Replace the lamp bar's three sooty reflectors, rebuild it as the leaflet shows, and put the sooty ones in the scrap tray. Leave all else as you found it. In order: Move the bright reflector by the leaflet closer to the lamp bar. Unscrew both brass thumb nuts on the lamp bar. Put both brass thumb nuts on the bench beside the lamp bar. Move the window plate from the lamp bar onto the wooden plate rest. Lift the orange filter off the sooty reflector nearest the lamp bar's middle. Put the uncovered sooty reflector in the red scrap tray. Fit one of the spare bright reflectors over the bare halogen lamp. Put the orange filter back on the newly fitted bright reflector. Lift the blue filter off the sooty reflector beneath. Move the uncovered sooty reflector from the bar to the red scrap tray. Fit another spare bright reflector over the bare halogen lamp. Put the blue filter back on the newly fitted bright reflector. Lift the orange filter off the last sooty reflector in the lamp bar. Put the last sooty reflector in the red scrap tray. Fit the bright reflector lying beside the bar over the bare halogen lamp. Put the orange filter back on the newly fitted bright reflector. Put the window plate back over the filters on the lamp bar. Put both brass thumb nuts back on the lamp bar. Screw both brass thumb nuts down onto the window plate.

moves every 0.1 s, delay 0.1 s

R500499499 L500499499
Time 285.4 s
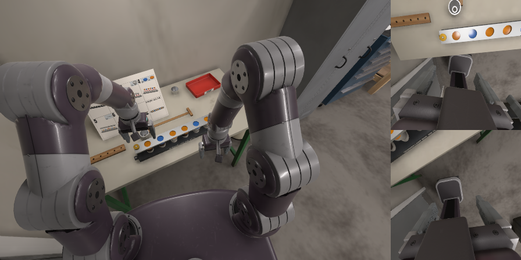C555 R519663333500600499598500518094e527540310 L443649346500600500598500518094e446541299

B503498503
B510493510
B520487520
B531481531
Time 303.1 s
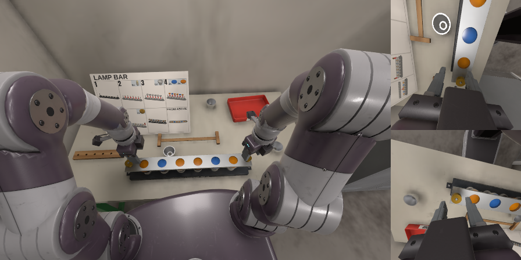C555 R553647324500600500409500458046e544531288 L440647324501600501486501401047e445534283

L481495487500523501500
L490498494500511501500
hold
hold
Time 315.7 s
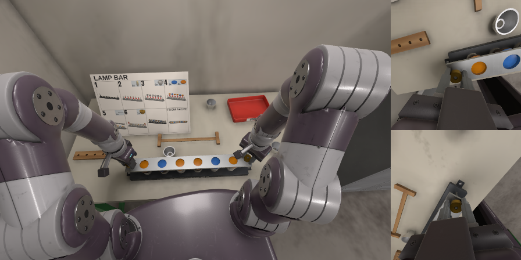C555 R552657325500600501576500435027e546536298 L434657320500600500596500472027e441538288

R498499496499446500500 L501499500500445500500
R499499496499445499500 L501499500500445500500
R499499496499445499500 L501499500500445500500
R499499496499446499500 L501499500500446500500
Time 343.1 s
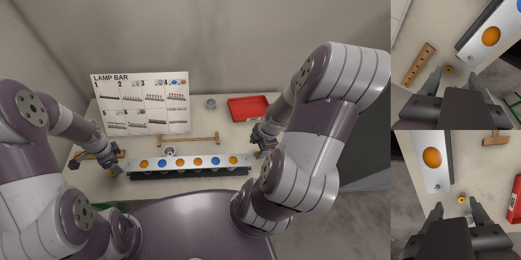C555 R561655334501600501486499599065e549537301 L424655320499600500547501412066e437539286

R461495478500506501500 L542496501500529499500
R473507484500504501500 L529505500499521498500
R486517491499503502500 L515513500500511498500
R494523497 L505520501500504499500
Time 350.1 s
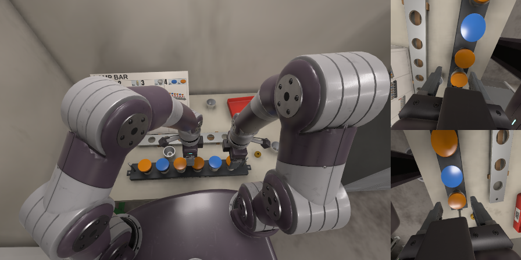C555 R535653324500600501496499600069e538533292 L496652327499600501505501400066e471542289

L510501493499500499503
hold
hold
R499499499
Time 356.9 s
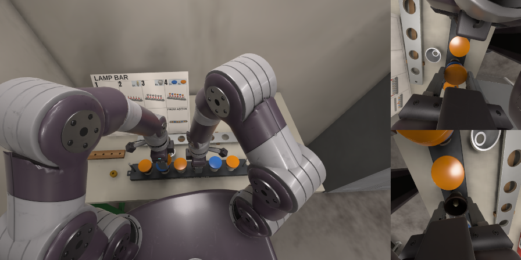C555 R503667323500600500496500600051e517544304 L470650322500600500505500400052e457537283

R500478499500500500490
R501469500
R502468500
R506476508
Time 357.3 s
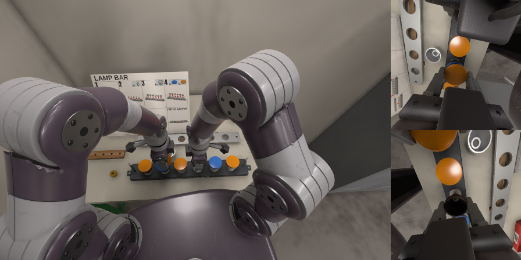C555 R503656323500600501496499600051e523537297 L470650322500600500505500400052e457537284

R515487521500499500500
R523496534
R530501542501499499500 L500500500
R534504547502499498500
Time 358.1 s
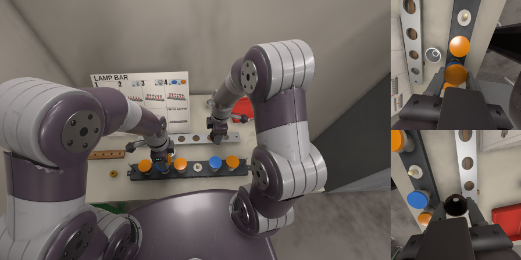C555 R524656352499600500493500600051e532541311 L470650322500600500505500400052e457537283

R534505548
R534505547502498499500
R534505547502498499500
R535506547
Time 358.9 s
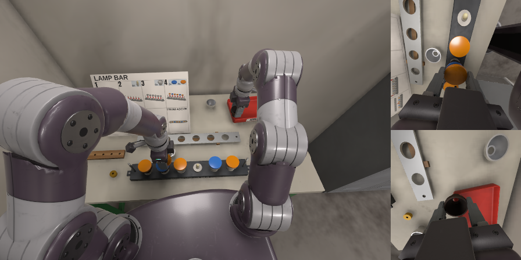C555 R554662394500600503489497599051e547562337 L470650322500600500505500400052e457537283

R525510534498499500500
R516516522498499500500
R507524510
R502526502
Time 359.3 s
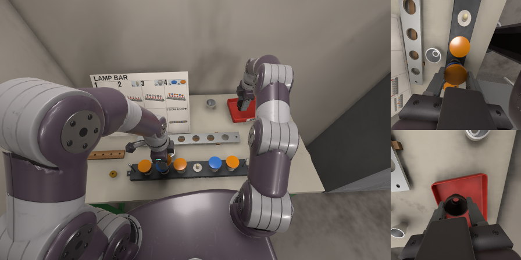C555 R561669404500600499487501599051e551577345 L470650321500600500505500400052e457537283

R500523499
R499515499
R499507499
hold
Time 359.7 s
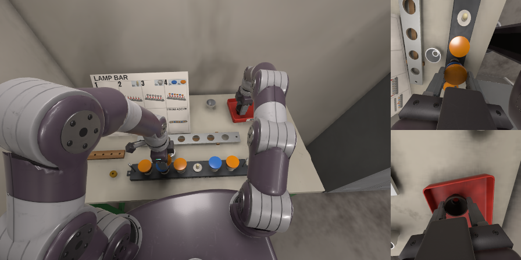C555 R561676405500600500487500599051e552581347 L470650322500600500505500400052e457537283

hold
R499501498500500500513
hold
hold
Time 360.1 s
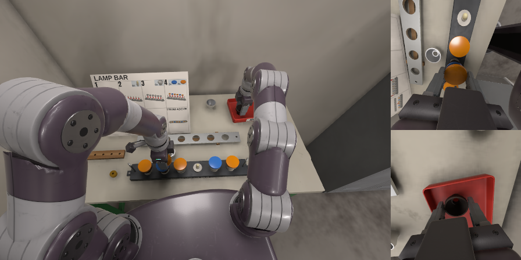C555 R561676405500600500487500599064e552581346 L470650322500600500505500400052e457537283

hold
R500491499
R500480499
R502475495
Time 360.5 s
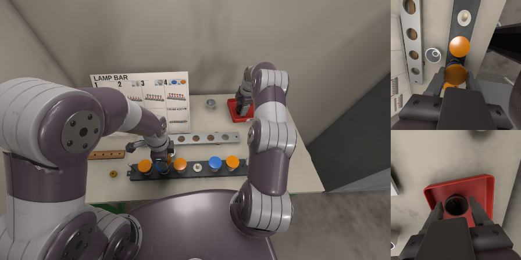C555 R561674404500600500487500599064e552580346 L470650322500600500505500400052e457537283

R505480488501501500500
R512487478502501499500
R519492466501501499500
R525495457500502500503
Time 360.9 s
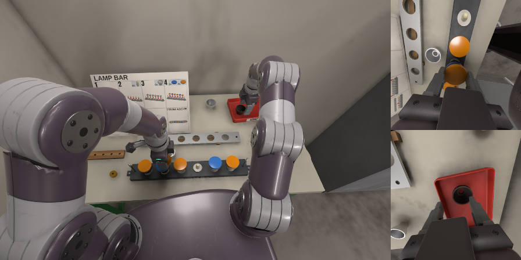C555 R566667396501600503488497599064e554568339 L470650322500600500505500400052e457537283

R526496453
R527497452499502500500
R527498451
R527498451498502500500
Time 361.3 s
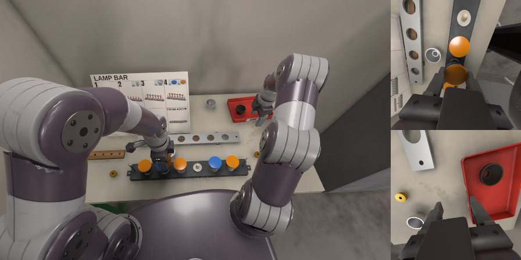C555 R577666377500600503491497600067e561558330 L470650322500600500505500400052e457537283

R527498452498502500500
R527498452498502500503
R527499452498502499500
R524499456
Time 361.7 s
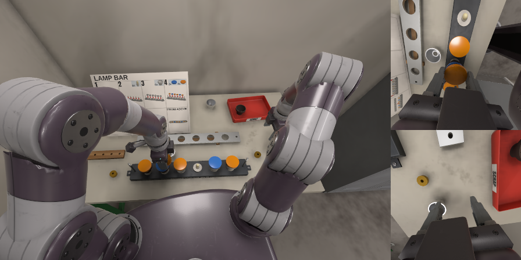C555 R589666357500600501494499600070e567553320 L470650322500600500505500400052e457537283

R520498465499501500500
R513498477499501500500
R505499489
hold
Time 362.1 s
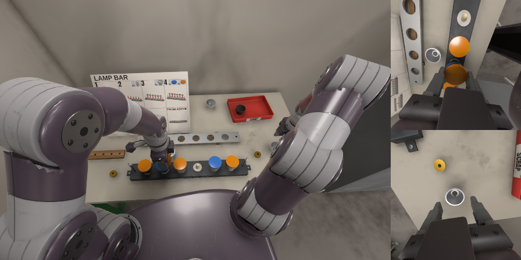C555 R594665347499600501495499600070e570551315 L470650322500600500505500400052e457537284

hold
hold
hold
hold
hold
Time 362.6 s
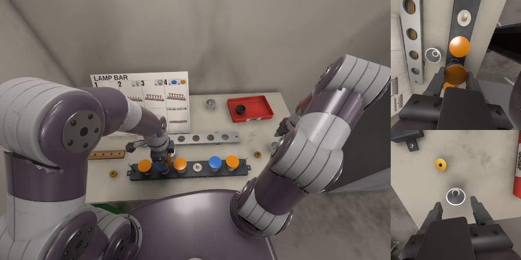C555 R594665347500600500495500600070e571551315 L470650322500600500505500400052e457537283

hold
R499498499
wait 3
R497507499
R496516499
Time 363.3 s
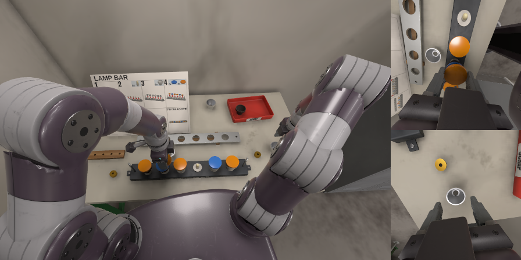C555 R594666347500600500495500600070e571551315 L470650322500600500505500400052e457537283

R496521499
R498520499
R499515499
R500509499
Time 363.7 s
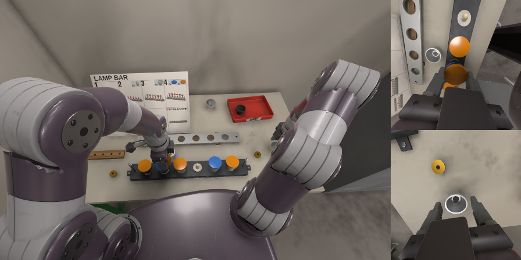C555 R593675347499600500495500600070e573557319 L470650322500600500505500400052e457537283

hold
R499500499
hold
hold
hold
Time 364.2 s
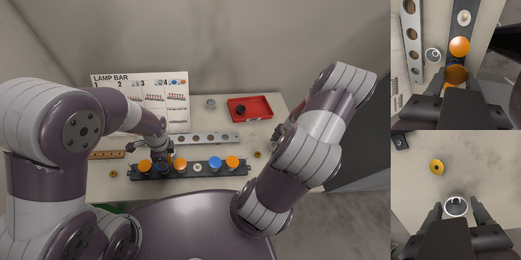C555 R593676347500600500495500600070e573557319 L470650322500600500505500400052e457537283

R499499499500500500460
R499499498500500500460
R499499499500500500460
R499499499500500499490
R499490499500500499490
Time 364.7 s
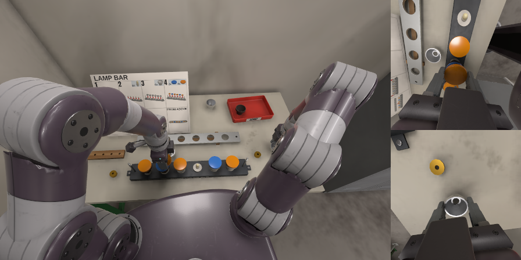C555 R593676347500600500495500600053e573557319 L470650322500600500505500400052e457537283

R498475498500500500490
R491463497
R480457494
R468460491
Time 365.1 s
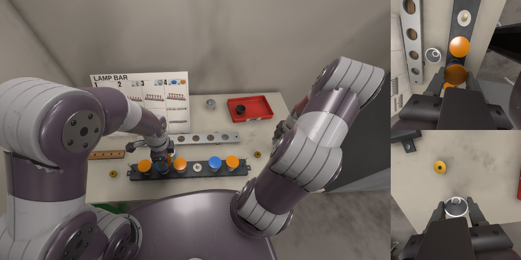C555 R591665346500600500495500600053e567548313 L469650322500600500505500400052e457537283

R458469488
R452480486
R449488485
R447494485
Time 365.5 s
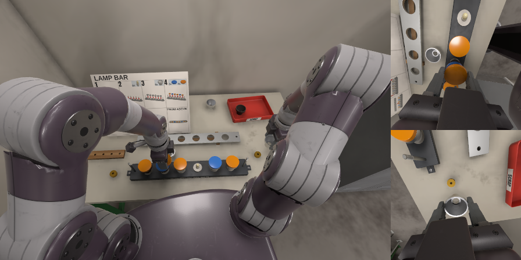C555 R574654342501600500495500600053e554539304 L470650322500600500505500400052e457537284

R446496484500500502500
R446497485
R446498484
R446498484
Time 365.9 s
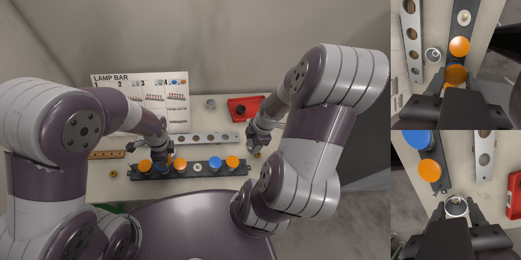C555 R555653337501600500495500600053e546536300 L470650322500600500505500400052e457537284

R446498484
R446498485
R445498485
R446498484
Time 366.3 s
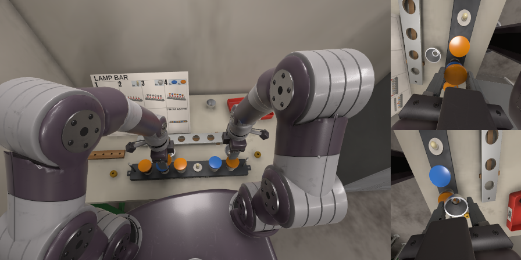C555 R533652331502600500495500600053e537535295 L470650322500600500505500400052e457537284

R446499484
R449500485499500503500
R454503486
R466507490
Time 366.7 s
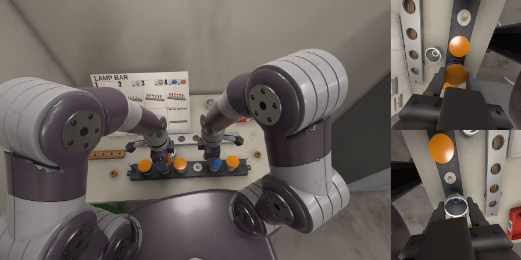C555 R512652325501600501495500600053e529535293 L470650322500600500505500400052e457537284

R483513495
R494512499
R499507499
hold
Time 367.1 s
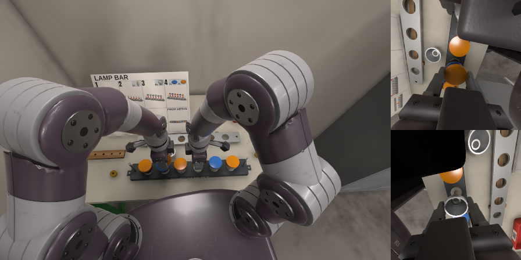C555 R503657322500600500495500600053e523538296 L470650322500600500504500400052e457537283

hold
hold
hold
R500506500
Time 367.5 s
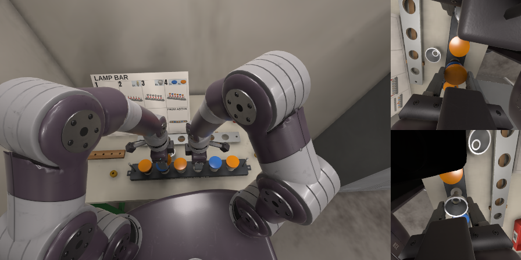C555 R503657322499600500495500600053e523538296 L470650322500600500505500400052e457537284

R499514500
R499518500
R500518500
R500516499
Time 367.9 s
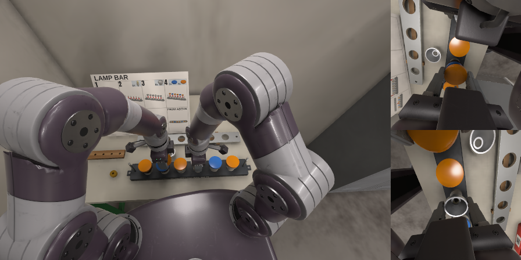C555 R503664323500600500495500600053e519542301 L470650322500600500505500400052e457537283

R500512499
R500506499
hold
hold
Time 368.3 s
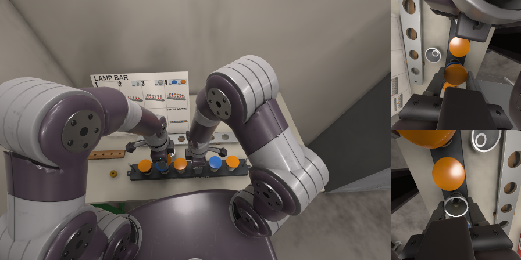C555 R503667323500600500495500600053e517544304 L470650322500600500505500400052e457537284

hold
hold
R500501499500500500515
hold
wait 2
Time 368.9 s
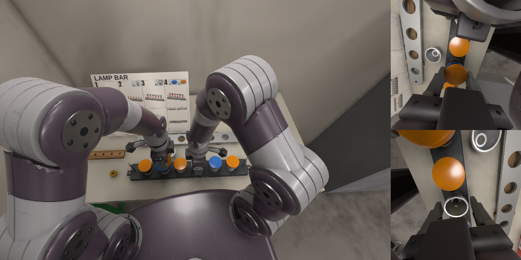C555 R503667323500600500495500600068e517544304 L470650322500600500505500400052e457537284

R500492499
R500480499
R505475499
R512479499
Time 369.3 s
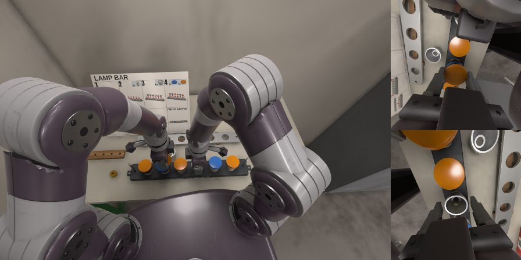C555 R503662323499600500495500600068e521540299 L470650322500600500505500400052e457537283

R525485500 L508500500
R540488502 L522500501
R550489502500500499500 L536501501
R554491502 L547502502
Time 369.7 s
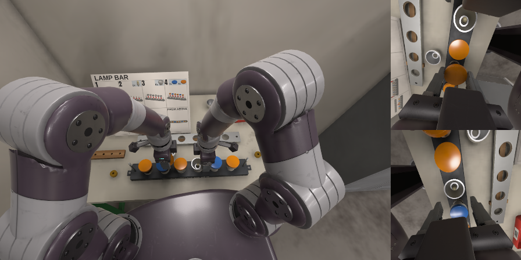C555 R515656323499600500495500600068e531536294 L476650322499600500505500400052e462538285

R549493501 L551504502
R539494501 L552506502
R526496500 L543510501
R512498500 L528514501
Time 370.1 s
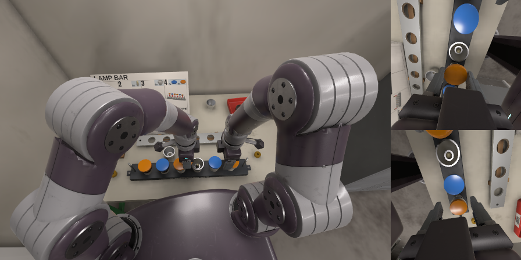C555 R532653324498600500495500600068e538534291 L496653324499600500505500400052e472543289

L514512500
L504506500
hold
hold
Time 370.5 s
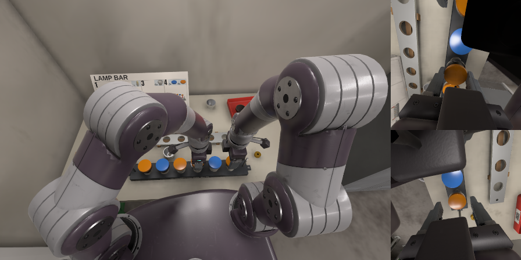C555 R534653324499600500495500600068e538534291 L502657324500600500505500400052e475545290

hold
hold
L500504499
L500508499
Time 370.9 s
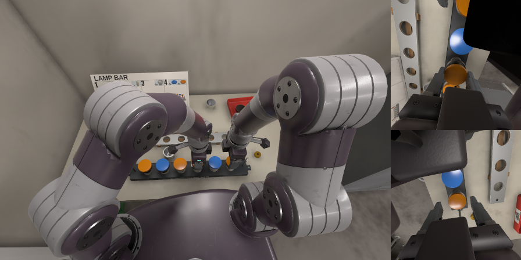C555 R534653324500600500495500600068e538534291 L502657324500600500505500400052e476546291

L499510499
L499510499
L499508499
L499506499
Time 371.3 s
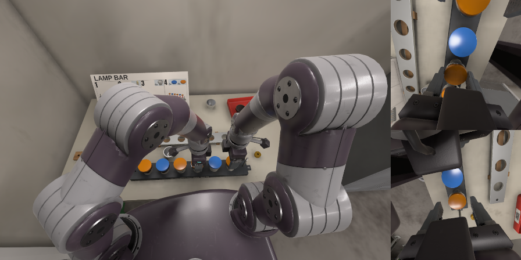C555 R534653324500600500495500600068e538534291 L502661324500600500505500400052e477548292

L499503499
hold
hold
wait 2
L499502499500500500516
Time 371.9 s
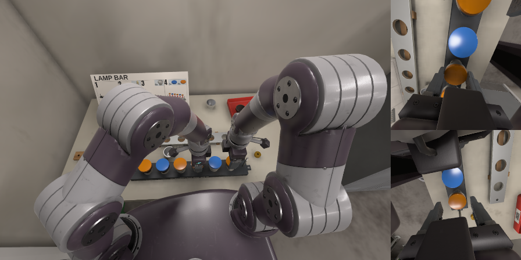C555 R534653324500600500495500600068e538534291 L502662324500600500505500400052e477548293

hold
hold
L500499500
L499493499
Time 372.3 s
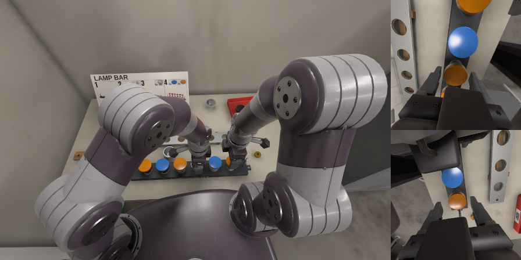C555 R534653324500600500495500600068e538534291 L502663324500600500505500400068e478549293

L499484499
L492480499
L479483498
L465488498
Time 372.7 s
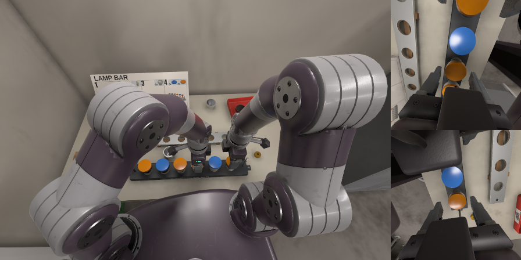C555 R534653324500600500495500600068e538534291 L500657324500600500504500400068e473544290

R499499499 L454492497
L448494496
L445495496
L451497496
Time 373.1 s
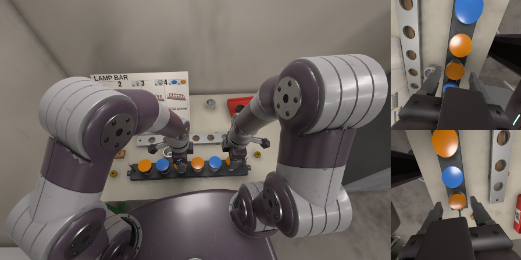C555 R534653324499600500495500600068e538534291 L481654323501600500505500400068e461539286

L461497497
L474498498
L488499499
hold
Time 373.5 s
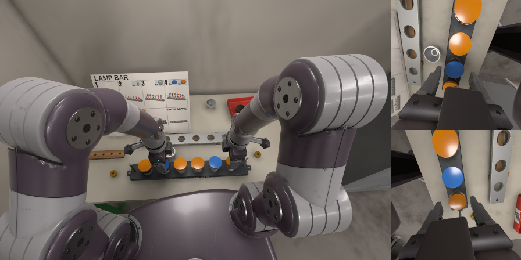C555 R535653324500600500495500600068e538534291 L467653322501600500505500400068e456538285

hold
hold
L499499499
hold
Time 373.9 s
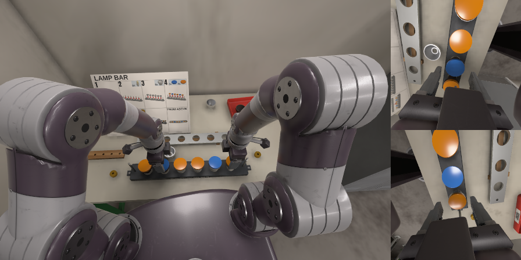C555 R534653324500600500495500600068e538534291 L466653322500600500504500400068e456538285

hold
hold
L499512500
L498523500
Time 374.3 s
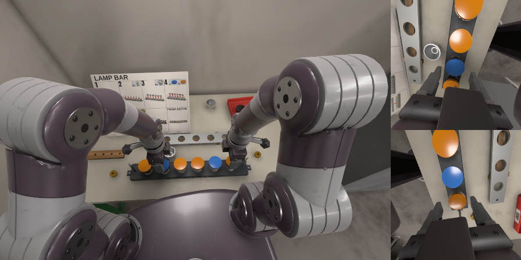C555 R535653324500600500495500600068e538534291 L466655322500600500505500400068e456539287

L498523500
L499516500
L500508499
hold
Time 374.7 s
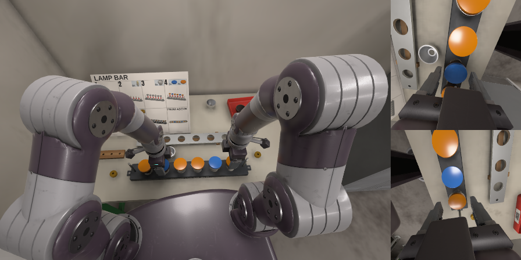C555 R535653323500600500495500600068e538534291 L466662322500600500505500400068e458543292

hold
hold
hold
L500500499500500500460
L500500499500500500460
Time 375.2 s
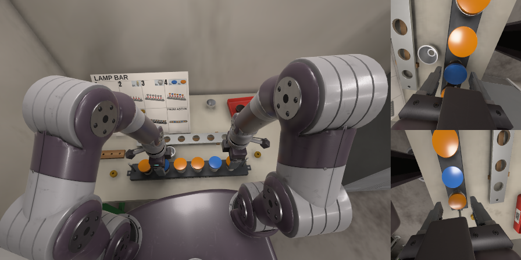C555 R535653324500600500495500600068e538534291 L466662322500600500505500400068e458543292

L499500499500500500460
L499499500500500500490
R492499499 L500492500500500500490
R478500499 L500479500500500500490
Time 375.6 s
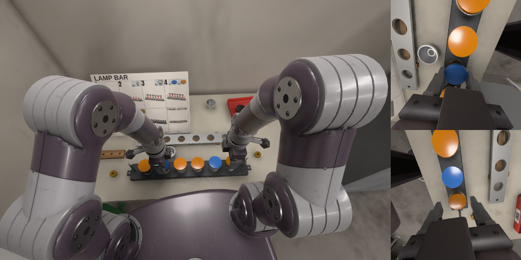C555 R534653324500600500495500600068e538534291 L466662322500600500505500400052e458542291

R464500498 L496474499
R453500496 L489477498
R447499496 L476483498
R445500496 L460487498
